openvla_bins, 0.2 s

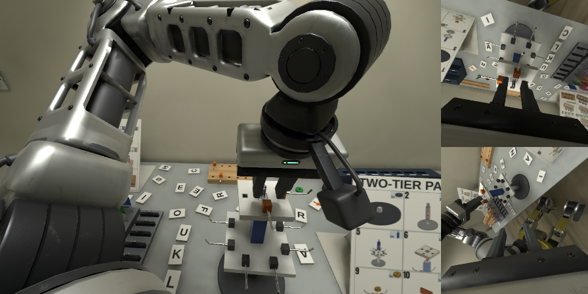R 268 122 74, -59 43 69, 59 81 0, 36. L 77 69 281, 2 66 75, -100 -2 4, 26. Base. Head 48 29. Camera 1274, 0 -87 -49

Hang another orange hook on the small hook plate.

128 128 128 128 128 128 83 132 109 148 124 128 128 60 128 128 128 128 128
